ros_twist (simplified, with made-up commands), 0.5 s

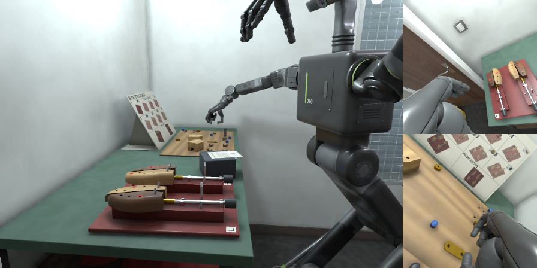R 267 -751 64, 0 0 -100, 99 -17 0, 17, tips 17 24 106, 17 69 108, 6 43 75, -10 40 66, -21 39 60. L 356 223 445, 0 0 -100, -100 -10 0, 96, tips 15 12 123, 21 -106 124, 4 -106 125, -13 -107 122, -28 -104 102. Base. Camera 608 820 361, -16 -96 -22, -99 16 0

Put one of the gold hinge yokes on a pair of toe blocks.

right_twist: {linear: {x: 0.003, y: 0.002, z: -0.099}, angular: {x: 0.00, y: 0.02, z: 0.00}}
right_gripper: {position: 0.017}
right_thumb: {thumb_x: 0.000, thumb_y: 0.000, thumb_z: 0.000}
right_index: {index_x: 0.000, index_y: 0.000, index_z: 0.000}
right_middle: {middle_x: 0.000, middle_y: 0.000, middle_z: 0.000}
right_ring: {ring_x: 0.000, ring_y: 0.000, ring_z: 0.000}
right_little: {little_x: 0.000, little_y: 0.000, little_z: 0.000}
left_twist: {linear: {x: 0.000, y: 0.000, z: 0.000}, angular: {x: 0.00, y: 0.00, z: 0.00}}
left_gripper: {position: 0.096}
left_thumb: {thumb_x: 0.000, thumb_y: 0.000, thumb_z: 0.000}
left_index: {index_x: 0.000, index_y: 0.000, index_z: 0.000}
left_middle: {middle_x: 0.000, middle_y: 0.000, middle_z: 0.000}
left_ring: {ring_x: 0.000, ring_y: 0.000, ring_z: 0.000}
left_little: {little_x: 0.000, little_y: 0.000, little_z: 0.000}
cmd_vel: {linear: {x: 0.000, y: 0.000}, angular: {z: 0.000}}
